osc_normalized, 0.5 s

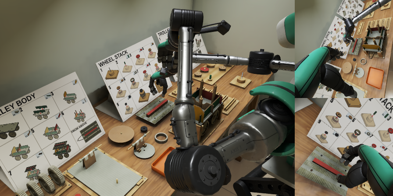R 630 113 111, -6 -1 -100, 96 26 -6, 30, tips 15 24 124, 24 69 126, 6 69 125, -10 40 66, -21 39 60. L 321 310 414, 0 0 -100, -87 50 0, 96, tips 15 12 123, 21 -106 124, 4 -106 125, -13 -107 122, -28 -104 102. Base. Camera -204 829 812, 66 -51 -55, -61 -79 1

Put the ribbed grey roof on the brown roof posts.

[0.031, 0.005, -0.199, 0.000, 0.000, 0.000, 0.36, 0.000, 0.000, 0.000, 0.000, 0.000, 0.000, 0.000, 0.000, 0.000, 0.000, 0.000, 0.000, 0.000, 0.000, 0.000, 0.000, 0.000, 0.000, 0.000, 0.000, 0.000, -1.00, 0.000, 0.000, 0.000, 0.000, 0.000, 0.000, 0.000, 0.000, 0.000, 0.000, 0.000, 0.000, 0.000, 0.000, 0.000, 0.000, 0.000, 0.000]
